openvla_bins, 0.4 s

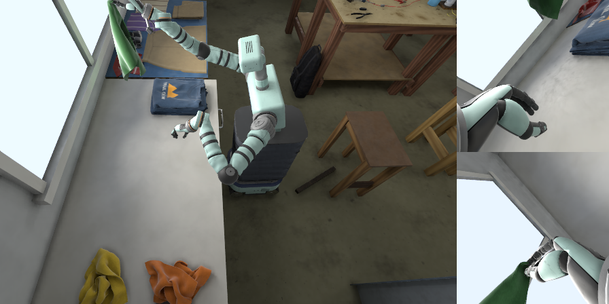R -473 -625 950, -100 7 -2, -2 -53 -85, 0, tips 10 36 104, 16 48 104, 0 48 106. L -255 -84 1218, -20 52 83, 98 14 15, 24, tips 13 -21 104, 17 -58 105, 4 -58 105. Base. Camera 1932, 6 -53 -85

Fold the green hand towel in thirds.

128 128 128 128 128 128 0 128 128 128 128 128 128 128 128 128 128 128 128 128 128 128 77 128 128 128 128 128 128 128 128 128 108 213 128
